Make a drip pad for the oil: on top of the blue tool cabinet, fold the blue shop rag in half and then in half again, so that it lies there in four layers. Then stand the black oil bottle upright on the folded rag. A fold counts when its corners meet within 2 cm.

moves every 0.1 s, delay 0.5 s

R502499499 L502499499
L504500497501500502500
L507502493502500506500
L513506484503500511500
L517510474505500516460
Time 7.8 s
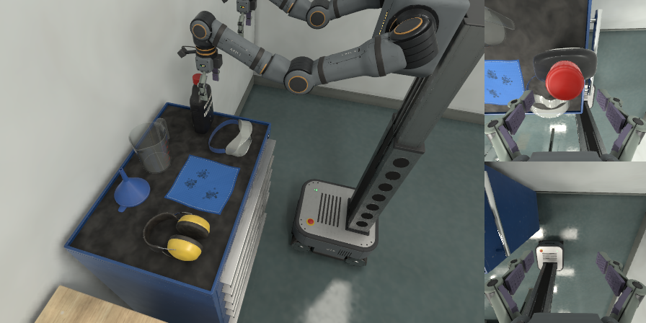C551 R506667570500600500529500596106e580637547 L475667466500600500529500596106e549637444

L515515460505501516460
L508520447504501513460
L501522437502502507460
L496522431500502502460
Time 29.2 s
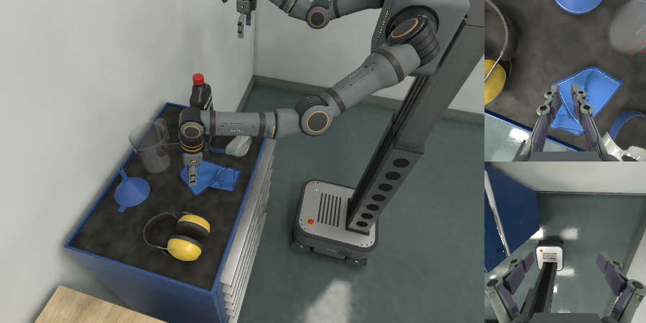C551 R506666570501600500529500596106e580637547 L462696391487599497478500598022e551640402

L502508501
hold
L503500501
hold
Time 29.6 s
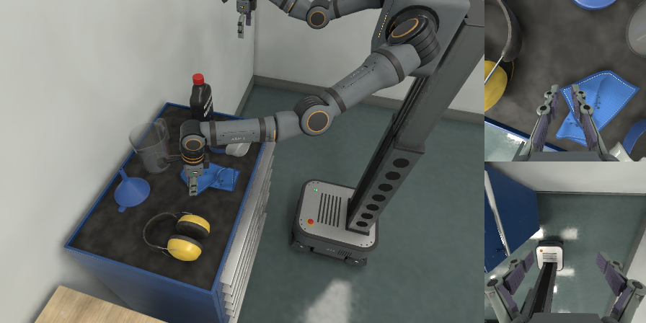C551 R506666569500600500529500596106e580637547 L462703386486599497477500597022e551639402

hold
hold
hold
hold
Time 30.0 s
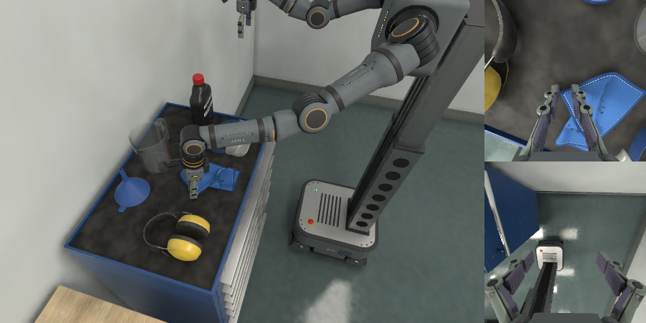C551 R506667570501600500529500596106e580637547 L462706387487599497477500597022e550638403

L503497501
hold
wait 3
L503499501
L503501501
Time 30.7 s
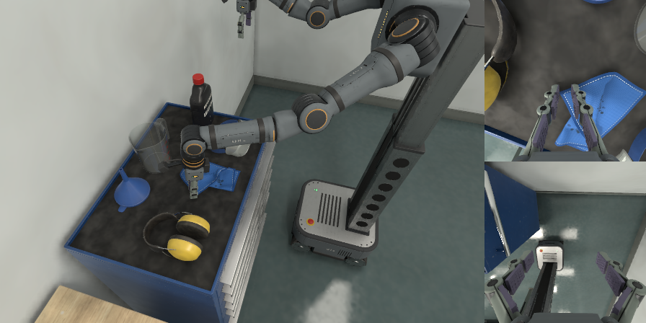C551 R506667570501600500529500596106e580637547 L462706387486599497477500597022e550639402

L503503501
L503504501
L502504501
hold
L502504501500500500490
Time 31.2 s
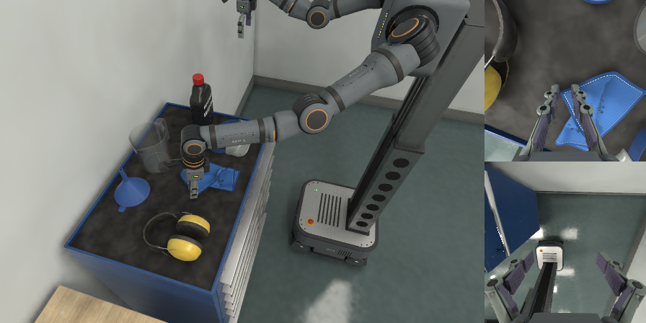C551 R506667570501600500529500596106e580637547 L462706387486599497477500597022e550639402

L503503501500500500490
L503503500500500500490
L503503499499500500491
L503503499499500500494
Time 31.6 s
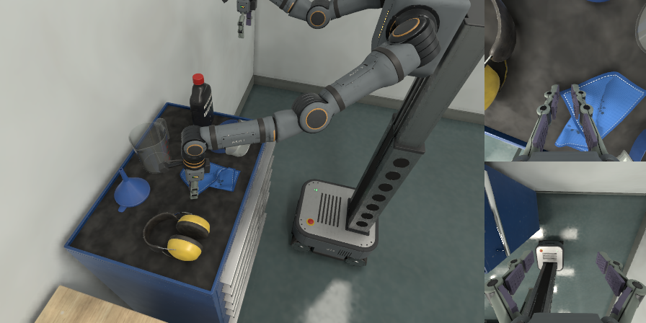C551 R507666570500600500529500596106e580637547 L462706387486599497477500597022e550638403

L503503499499500500494
L503503500499500500495
L503503500
hold
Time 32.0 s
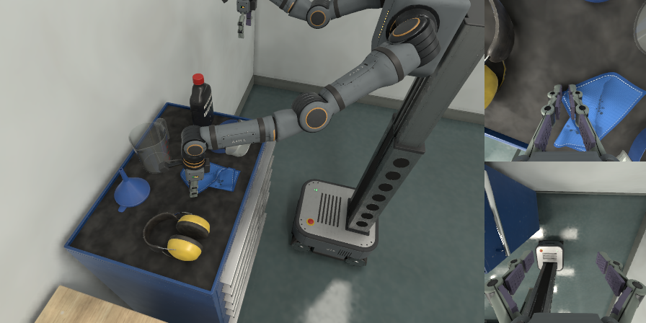C551 R507667570501600500529500596106e580637547 L462706387486599498477499597012e550638403

hold
hold
L503503500500500499500
hold
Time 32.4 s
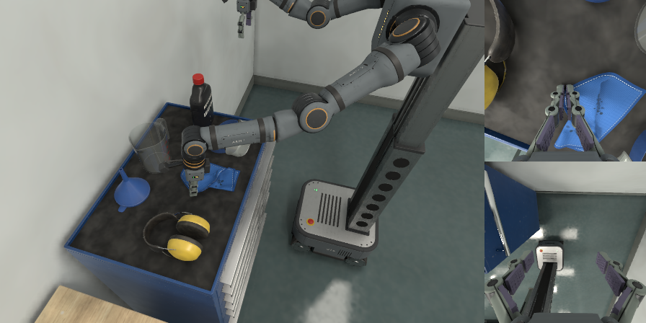C551 R507666570500600500529500596106e580637547 L462707387486599497477500597002e550638403

hold
hold
hold
hold
hold
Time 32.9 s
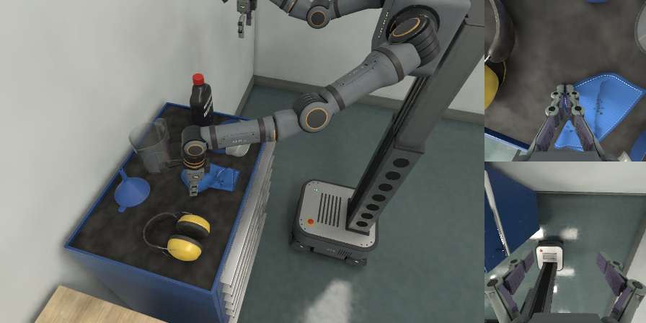C551 R507666570500600500529500596106e580637547 L462707387486599497477500597002e550638403

hold
L504504500
hold
hold
L503503500
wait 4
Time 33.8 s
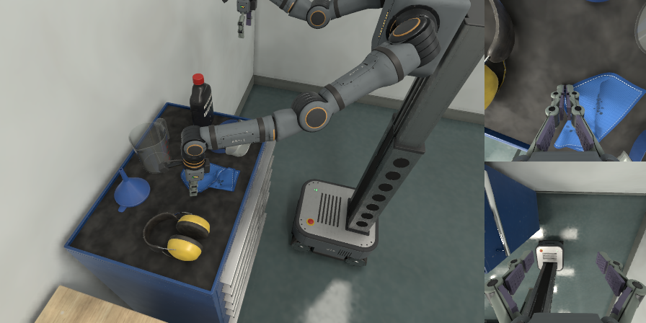C551 R507666570500600500529500596106e580637547 L462707387486599497477500597002e550638403

hold
hold
hold
L504504500
hold
hold
L503503500
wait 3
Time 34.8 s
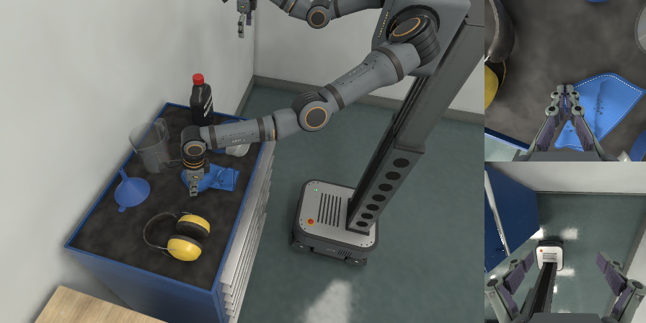C551 R507666570500600500529500596106e580637547 L462707387486599497477500597002e550638403

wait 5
L504504500
hold
hold
L503503500
hold
hold
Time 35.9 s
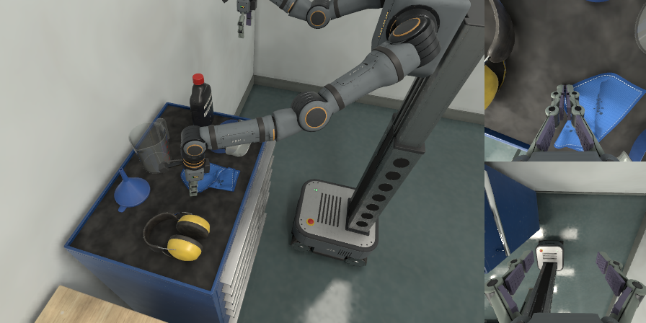C551 R507666570500600500529500596106e580637547 L462707387486599497477500597002e549638403

hold
hold
hold
hold
L502494502497500499500
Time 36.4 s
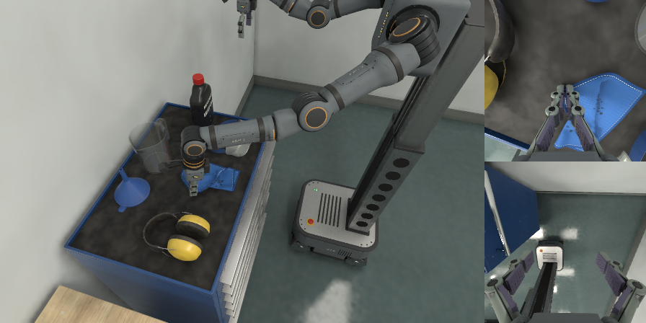C551 R507666570500600500529500596106e580637547 L462707387486599497477500597002e549638403

L502487504494500499500
L501474509491500498500
L499464516489500497500
L497458524489500497500
L495460531489500497500
L493467538491500498500
L491475542492500498500
L492484539494500498500
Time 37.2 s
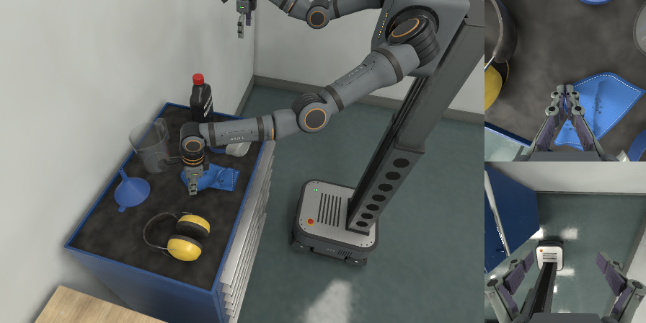C551 R506667569501600500529500596106e580637547 L462703388488599491477506597002e550640405

L494490533495500499500
L498495521
L501497511498500500500
hold
